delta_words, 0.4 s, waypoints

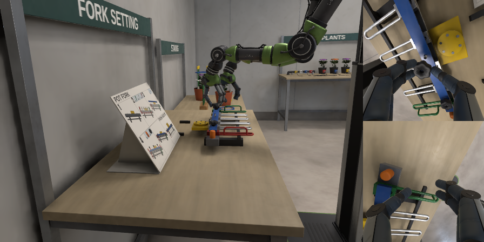R 271 265 1551, 17 98 5, 94 -17 28, 46, tips 0 -32 145, 12 31 147, -12 31 147. L 154 247 1313, 14 98 -10, -77 17 62, 27, tips 0 23 145, 12 -21 146, -12 -22 146. Base. Camera 396, -1 24 97, 100 4 0

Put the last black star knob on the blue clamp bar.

R right 0 tipaway 0 close 1t500500501i500500500m500499500 L left 5 down 27 near 9 tipaway 1 tipright 1 close 15t500492498i500505499m500507498 B500500500
